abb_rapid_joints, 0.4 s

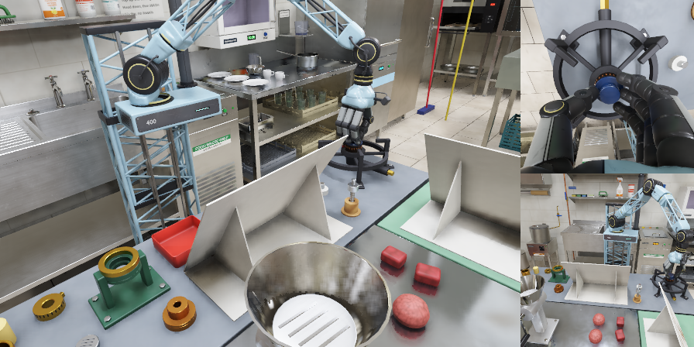R joints -52 46 -16 84 10 54 123, 636 493 128, 1 -7 -100, 3 -100 7, 35, tips 0 -26 176, 30 23 178, 0 32 179, -30 23 178. Torso joints 579. Camera 1333 -410 587, -72 50 -48, 59 80 -5
MoveAbsJ [-52.1,46.2,-16.0,83.9,9.9,53.7,122.7], vmax, fine, tool0;
g_MoveTo 34.7;
Set_thumb [0.0,-26.5,176.1];
Set_index [30.3,23.3,177.9];
Set_middle [0.0,31.5,179.4];
Set_ring [-30.3,22.8,178.3];
Set_torso [579.4];

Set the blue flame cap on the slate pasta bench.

MoveAbsJ [-47.3,43.9,-7.2,87.0,0.8,48.9,90.2], vmax, fine, tool0;
g_MoveTo 16.5;
Set_thumb [0.0,-1.4,163.8];
Set_index [30.3,14.0,173.7];
Set_middle [0.0,12.4,173.2];
Set_ring [-30.3,12.3,173.1];
